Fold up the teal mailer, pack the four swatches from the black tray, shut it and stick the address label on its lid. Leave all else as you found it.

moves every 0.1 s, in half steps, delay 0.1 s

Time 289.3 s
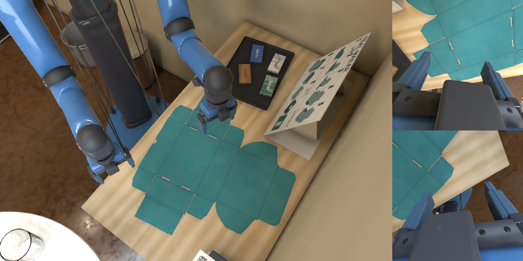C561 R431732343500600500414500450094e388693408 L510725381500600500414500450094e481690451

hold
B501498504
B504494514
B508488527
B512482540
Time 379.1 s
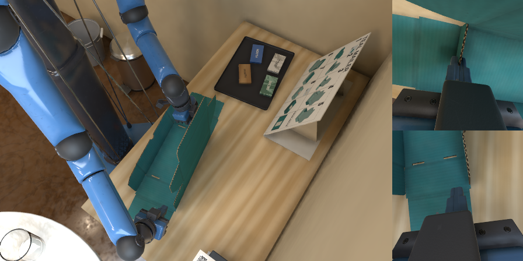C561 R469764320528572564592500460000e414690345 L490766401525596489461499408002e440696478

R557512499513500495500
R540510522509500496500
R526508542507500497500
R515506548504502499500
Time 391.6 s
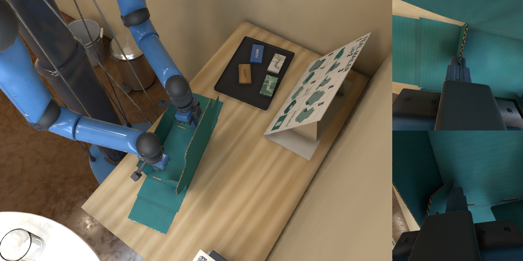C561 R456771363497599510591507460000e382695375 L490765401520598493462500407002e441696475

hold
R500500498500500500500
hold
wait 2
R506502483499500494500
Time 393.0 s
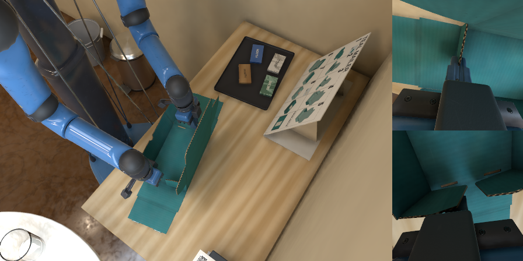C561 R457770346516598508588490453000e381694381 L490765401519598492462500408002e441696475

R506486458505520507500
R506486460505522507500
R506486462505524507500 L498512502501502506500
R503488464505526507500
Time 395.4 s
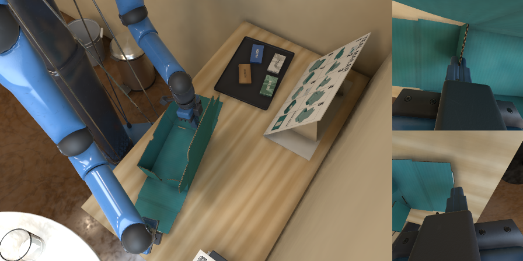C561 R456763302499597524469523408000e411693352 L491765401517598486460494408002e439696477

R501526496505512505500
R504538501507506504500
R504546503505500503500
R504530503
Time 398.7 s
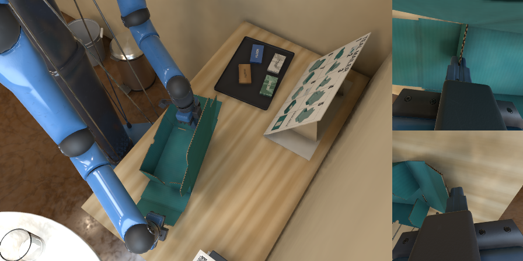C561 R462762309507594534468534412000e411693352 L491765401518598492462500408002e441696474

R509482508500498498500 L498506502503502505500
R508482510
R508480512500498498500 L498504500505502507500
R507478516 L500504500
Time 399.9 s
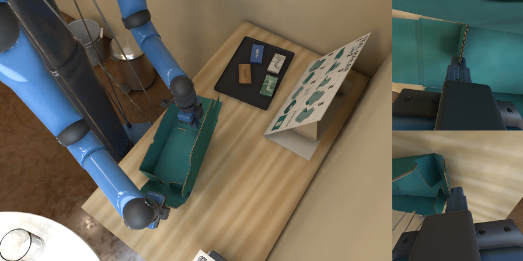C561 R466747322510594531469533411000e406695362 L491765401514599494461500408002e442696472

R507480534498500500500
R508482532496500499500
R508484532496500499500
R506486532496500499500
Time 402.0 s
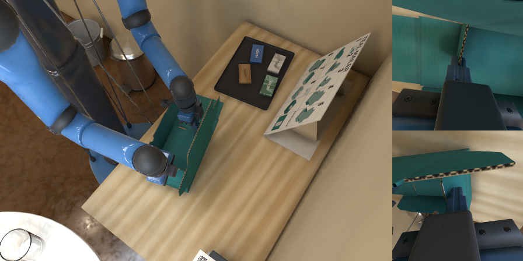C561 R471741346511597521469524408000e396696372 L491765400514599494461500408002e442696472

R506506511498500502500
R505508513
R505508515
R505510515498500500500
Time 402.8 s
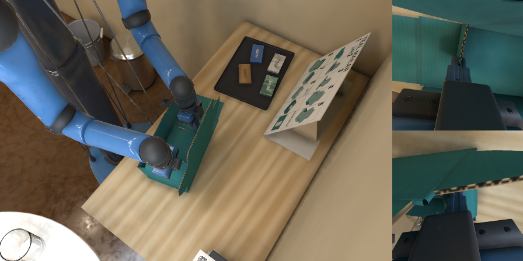C561 R474745352510598518469520407000e395696373 L491765400514599494461500408002e442696472

R503518513
R502518511498500502500
R502516509
R503516507
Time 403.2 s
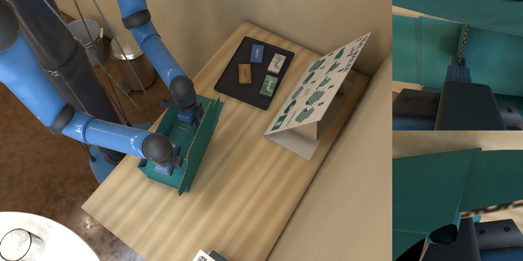C561 R474748355509598517468519407000e394696373 L491765400514599494461500408002e442696472

R501514504498500502500
R502514502
R502514502
hold
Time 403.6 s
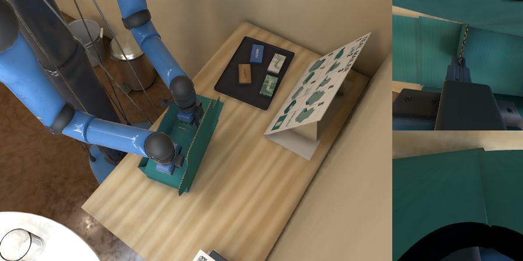C561 R475751356509598516468518407000e394696373 L491765401514599494461500408002e442696472

hold
hold
R498506498498500502540
R495506493496504501540
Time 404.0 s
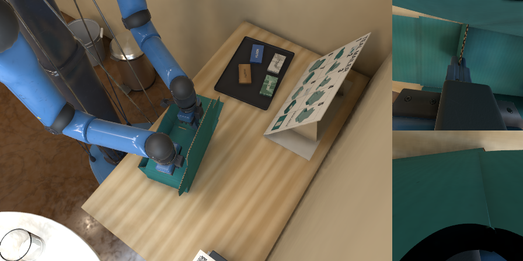C561 R475751356509598515468517407000e394696373 L491765401514599494461500408002e442696472

R492506488496506501540
R489506485495506503540
R488508487495504503540
R490504490495502503540
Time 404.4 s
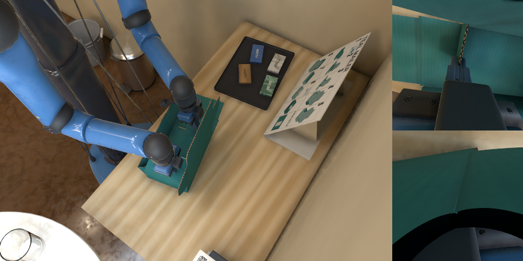C561 R473751353508599512464514408028e393696373 L491765401514599494461500408002e442696472

R493502493495500503532
R495504495496500501500
R495504495496500501500
R494504491495502503500
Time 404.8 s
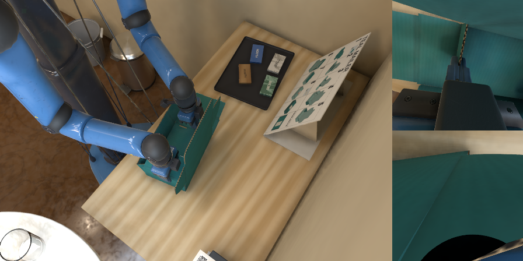C561 R471751351507599509464511407061e392696374 L491765401514599494461500408002e442696472

R492504488493500503500
R490506488493500503500
R491508492493500503500
R491512496
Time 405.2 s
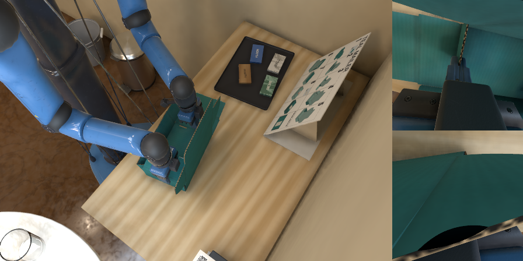C561 R471751350507600505463508407061e392696374 L491765401514599494461500408002e442696472

R492514498495500505500
R492518498
R492520498
R492522500495498503500
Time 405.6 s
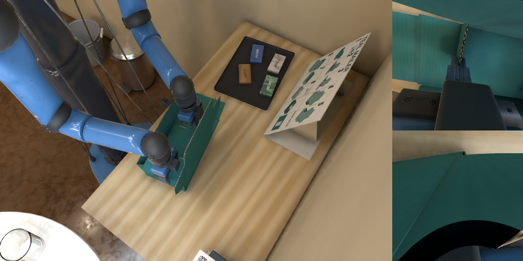C561 R471752350506600505463507407061e392696374 L491765401514599494461500408002e442696472

R500500498500500500500 L500500498500500500500
hold
hold
hold
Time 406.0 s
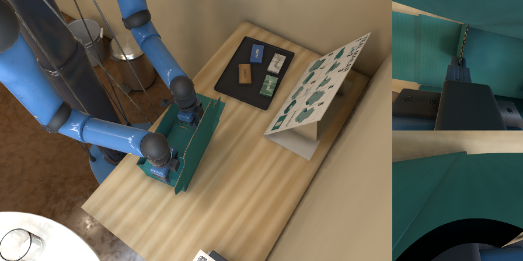C561 R471752350507600506463508408061e391696374 L491765400514599494461500408002e442696472

hold
hold
L500500500500500500530
hold
hold
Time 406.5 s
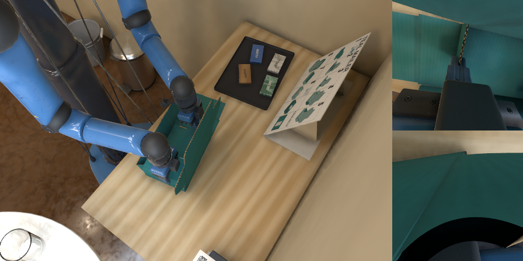C561 R471752350506600506463508407060e391696374 L491765400514599494461500408002e442696472

hold
hold
hold
hold
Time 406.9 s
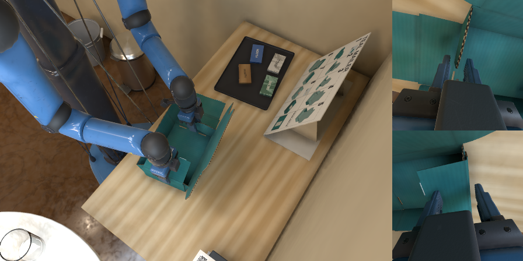C561 R471752350506600506463508407060e391696374 L491765400514599494461500408032e442696472

L498484500
L496460501
L493448503
L493448503
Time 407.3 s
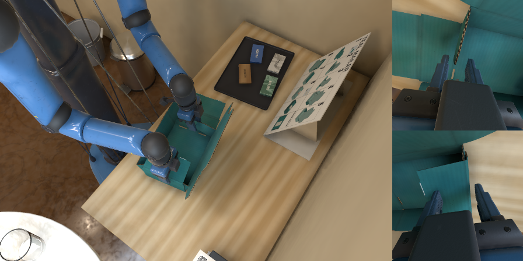C561 R471752350506600506463508407060e391696374 L491759401514599494461500408032e442696474

L493460503500504500500
L491478502500512500500
L489490504498520500500
L487492505498524498500
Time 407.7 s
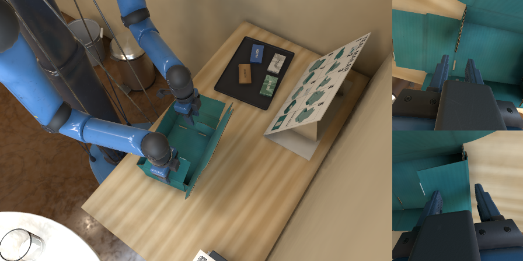C561 R471752350506600505463507407060e391696374 L489752401514599493455499411032e440696476

L485494505498526498500
L483492505498528500500
L480494506498530500500
L478494506496530499500
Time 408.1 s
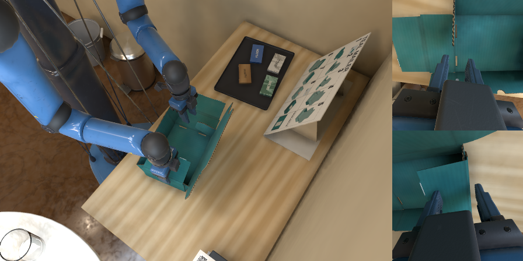C561 R471752350506600505463507407060e391696374 L485750403513598488438499422032e438695480

L476494505498532500500
L474494505498532498500
L474496505496534499500
L473496505496534499500
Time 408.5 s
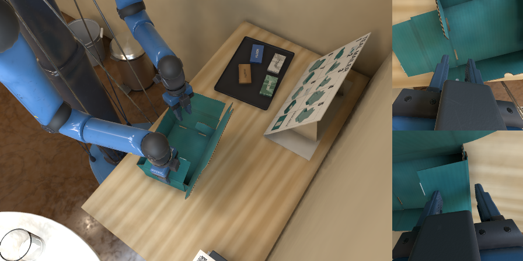C561 R471752350506600505463507407060e391696374 L480749404510598483420498439032e436694485

L474498505498534498500
L474500505498534498500
L475500503497534495500
L475500503494534491500
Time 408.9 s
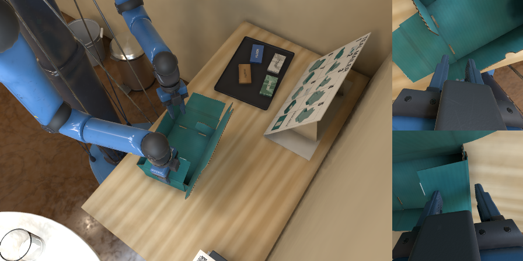C561 R471752350506600505463507407060e391696374 L474748405507598479407499463032e434693490

L475498501495534487500
L473500501495532487500
L471502500495532487500
L471502500495532487500
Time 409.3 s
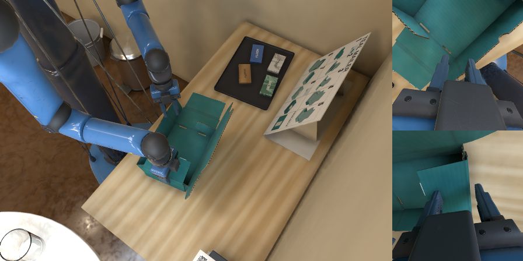C561 R471752350506600505463507407060e391696374 L467748405511595472401509490032e435691497

L474502499495532487500
L474502497495530487500
L476504499495528487500
L480504498494528489500
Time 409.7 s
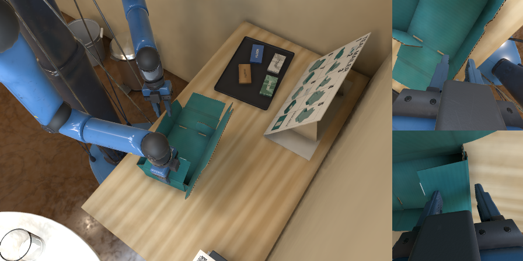C561 R471752350506600505463507407060e391696374 L462749405513593466402518511032e437689503

L484506499496528489500
L488506498496528489500
L493506496496526489500
L495506497496522491500
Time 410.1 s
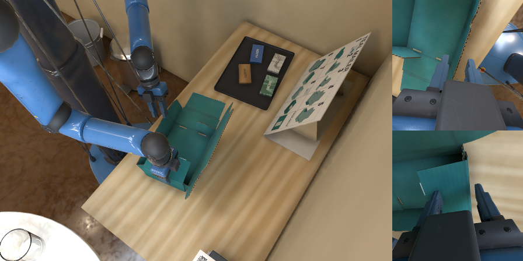C561 R471752350506600505463507407060e391696374 L459750404514591460409527530032e439688507

L499522494497516493500
L507548487498508498500
L512558480
L513556478
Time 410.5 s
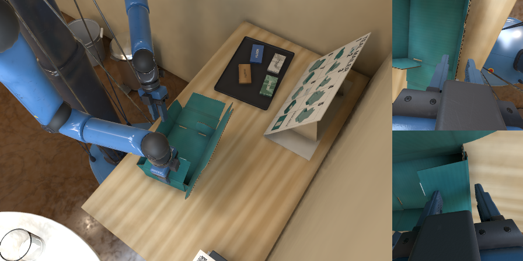C561 R471752350506600505463507407060e391696374 L460758402513590457413531539032e438689503

L509548477
L506542479
L503530486
hold
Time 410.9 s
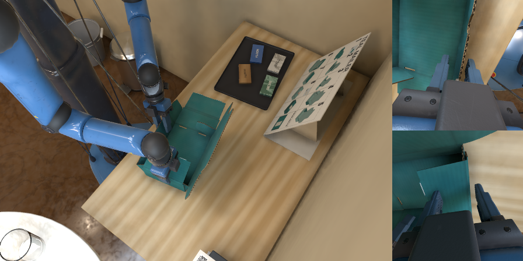C561 R471752350506600505463507407060e391696374 L461768397513589457413531538032e439691497

hold
L500498500
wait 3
L498498500
hold
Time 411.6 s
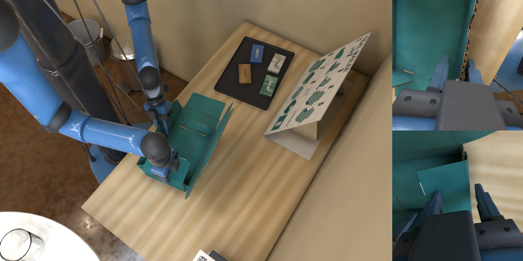C561 R471752350506600505463507407060e391696374 L461769397513589457413531538032e439691497

L498498502
hold
L500500500
L500498500
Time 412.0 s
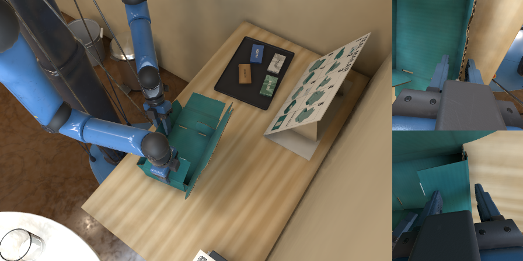C561 R471752350506600505463507407060e391696374 L461768397513589457413531538032e439691497

R500502498 L498484508
L496468518502498498500
R500504498 L498458528505498497500
R500506498 L501454535505498497500
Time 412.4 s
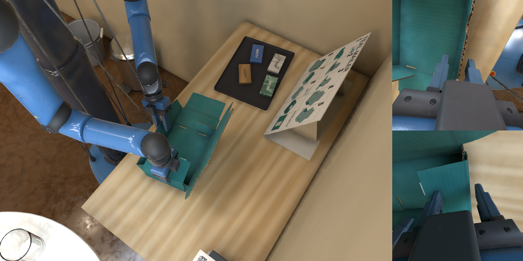C561 R471752350506600506463508407060e392696374 L461762401514590459413531538032e439690502

L503458544505498497500
R498506498 L505464546507498495500
R498508498 L508472542507498495500
L507480536505498497500
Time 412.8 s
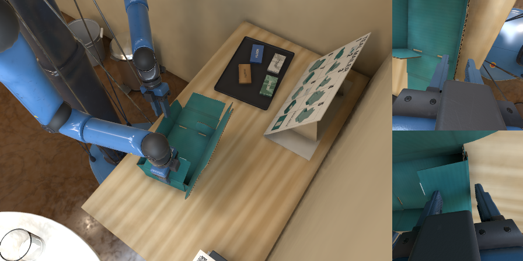C561 R471753351507600506463508407061e392696374 L462754411518591463413532538032e437686510

L504490521
L503498507500500498500
hold
hold
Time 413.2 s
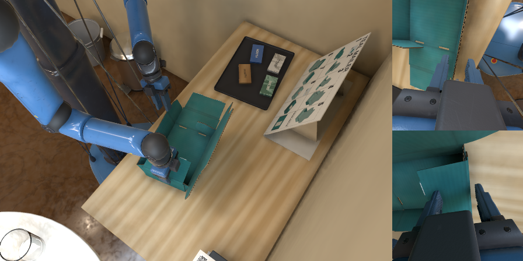C561 R471753351507600506463508407061e392696374 L462753414519591464414533538032e436685512

hold
hold
R499506496 L499498516504496503468
L498498532507494504500
L496500538509494504500
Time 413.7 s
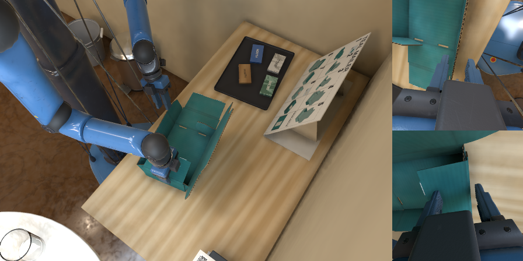C561 R471753351507600506463508407061e392696374 L462752417518592467412531537022e435684514

R498508498 L499500536509494504500
L502498531510494502500
L502502529508494502500
R498508498 L507514528
